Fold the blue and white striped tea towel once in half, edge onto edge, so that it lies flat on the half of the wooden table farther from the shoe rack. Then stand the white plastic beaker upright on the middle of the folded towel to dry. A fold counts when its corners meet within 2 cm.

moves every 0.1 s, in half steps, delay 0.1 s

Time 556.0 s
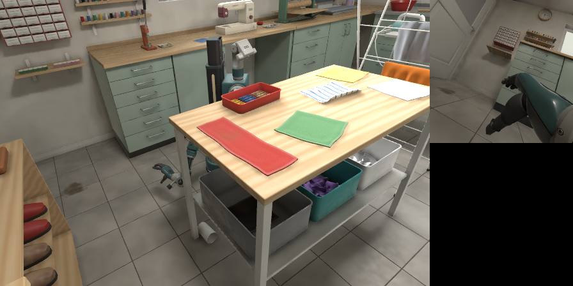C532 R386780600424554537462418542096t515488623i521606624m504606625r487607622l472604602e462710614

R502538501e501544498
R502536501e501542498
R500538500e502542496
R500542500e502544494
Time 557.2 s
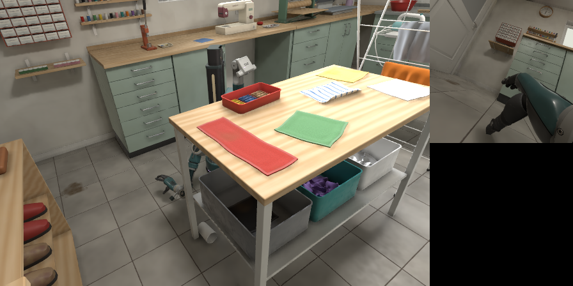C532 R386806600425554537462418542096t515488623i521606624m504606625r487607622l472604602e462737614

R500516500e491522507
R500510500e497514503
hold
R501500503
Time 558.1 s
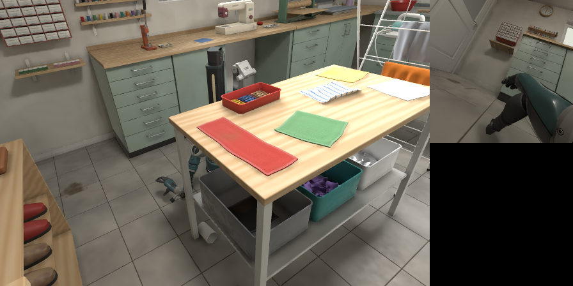C532 R387809598424555535459418540096t515488623i521606624m504606625r487607622l472604602e460739616

R539512430505468485500
R542508433505466485500
R548504440505466485500
R551502444506466485500
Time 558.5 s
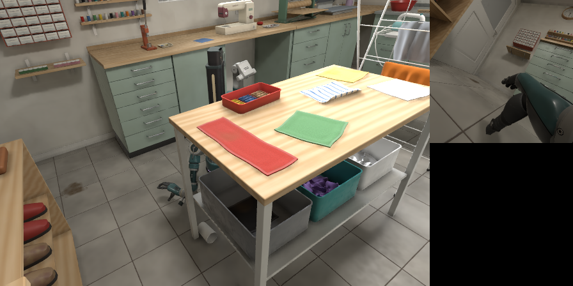C532 R395811585424562521444422527096t515488623i521606624m504606625r487607622l472604602e458737617

R555500448506468485500
R562502448505468485500e485476500
R567504451505466485500e486476496
R572506451505466485500e490482493
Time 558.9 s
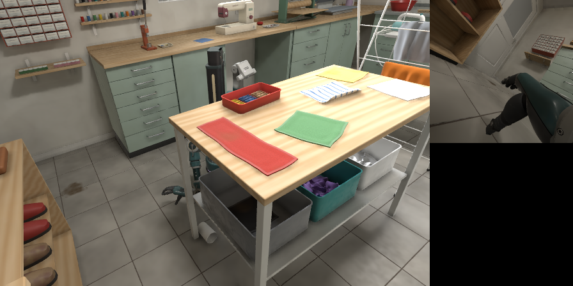C532 R409812573429570504430429506096t515488623i521606624m504606625r487607622l472604602e453730618

R577508453506468485500e497496503
R583510455506468487500e502506510
R588512458504468486500
R590514459504468486500
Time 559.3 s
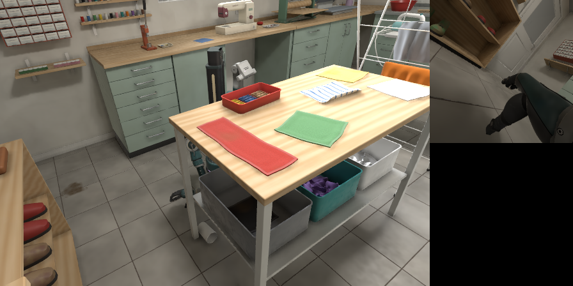C532 R427815563437577492424437486096t515488623i521606624m504606625r487607622l472604602e453730618

R594512460504468486500
R596512465504470486500e509514504
R599508469504470486500e510516507
R594504474502470486500e507510499
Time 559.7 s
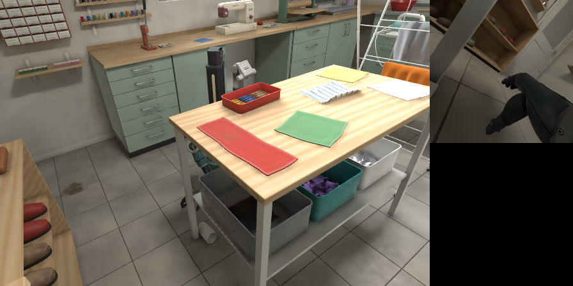C532 R448817555448583481423445467096t515488623i521606624m504606625r487607622l472604602e455733618

R582498483500474489500e501500492
R567496492501480492500
R551494494501484492500
R537496496501488494500
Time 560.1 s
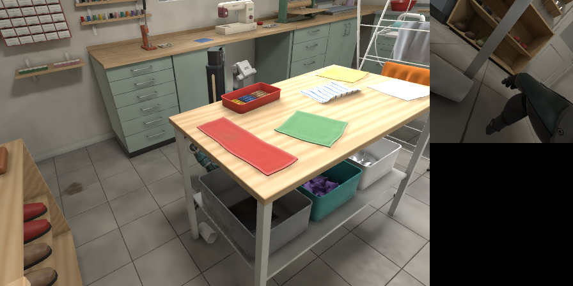C532 R463817553458587475426451455096t515488623i521606624m504606625r487607622l472604602e455732617

R519496497
hold
hold
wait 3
R498500499
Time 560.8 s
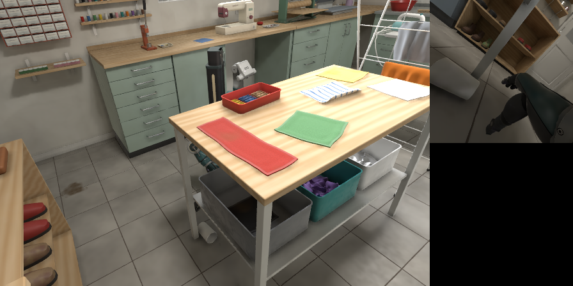C532 R465816552460588474426452453096t515488623i521606624m504606625r487607622l472604602e455732617

hold
R498500499
hold
hold
R513502480
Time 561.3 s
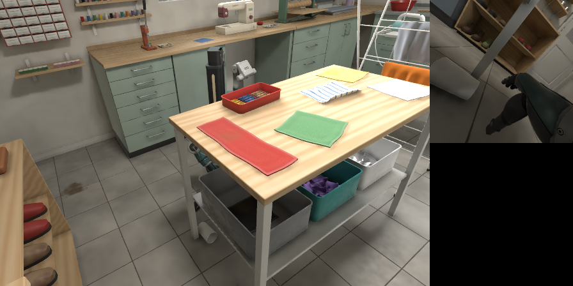C532 R465817552459588474426452453096t515488623i521606624m504606625r487607622l472604602e455732617

R525504458501500503500
R533506445500500504500e527530453
R533508445499502506500e530530450
R534508441500502504500
